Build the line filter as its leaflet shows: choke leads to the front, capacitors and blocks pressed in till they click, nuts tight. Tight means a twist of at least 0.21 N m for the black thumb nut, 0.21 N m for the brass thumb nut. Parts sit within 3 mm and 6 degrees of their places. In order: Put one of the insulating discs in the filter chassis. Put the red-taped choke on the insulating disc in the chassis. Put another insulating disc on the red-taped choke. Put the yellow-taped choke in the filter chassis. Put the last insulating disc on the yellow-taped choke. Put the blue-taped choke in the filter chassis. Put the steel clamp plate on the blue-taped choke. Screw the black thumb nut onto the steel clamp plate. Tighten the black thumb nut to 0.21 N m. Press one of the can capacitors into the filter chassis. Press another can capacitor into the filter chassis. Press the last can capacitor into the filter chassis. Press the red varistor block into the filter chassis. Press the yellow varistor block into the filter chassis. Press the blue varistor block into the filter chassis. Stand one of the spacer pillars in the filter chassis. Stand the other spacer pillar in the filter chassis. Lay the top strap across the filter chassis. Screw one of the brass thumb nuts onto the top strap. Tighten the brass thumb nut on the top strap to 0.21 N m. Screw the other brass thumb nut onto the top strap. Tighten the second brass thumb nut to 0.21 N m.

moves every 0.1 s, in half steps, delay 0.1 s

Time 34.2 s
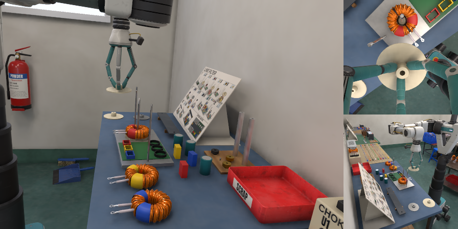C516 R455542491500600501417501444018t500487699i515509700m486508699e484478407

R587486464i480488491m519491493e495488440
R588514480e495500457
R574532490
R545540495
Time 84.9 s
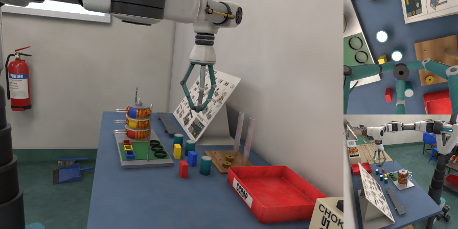C516 R523549461501600500590499456021t500484698i515508699m485509699e480479382

R386436557498402501500
R381440561498402501500
R380448562498402501500
R383458557498402501500
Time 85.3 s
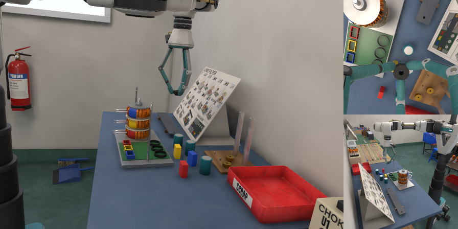C516 R505539470501600500599499511021t500484698i515508699m485509699e481476384

R387474552499402503500e507488531
R393492543499402503500
R401508537499404503500
R416526529500412500500
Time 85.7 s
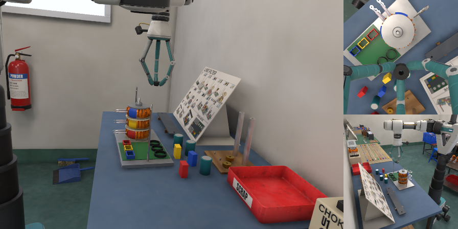C516 R487535478501600499578500563021t500484698i515508699m485509699e482474390

R431542526500426500500
R452552519500446500500
R469552512
R483540504501486502500
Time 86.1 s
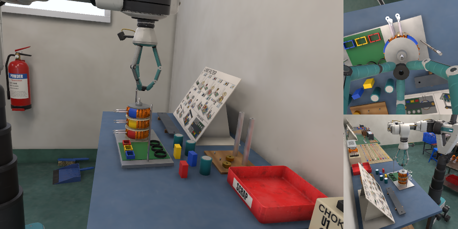C516 R476542482501600499546500589021t500484698i515508699m485509699e483477394

hold
hold
hold
hold
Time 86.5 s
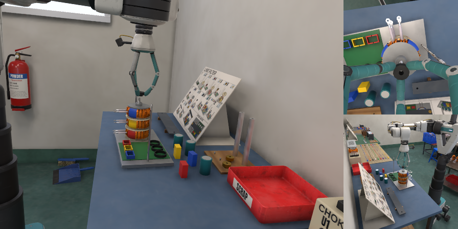C516 R475546482500600500543500590021t500484698i515508699m485509699e482479394

R496498501
R493500500
R490502500
R490506500
R492508498
R494510499
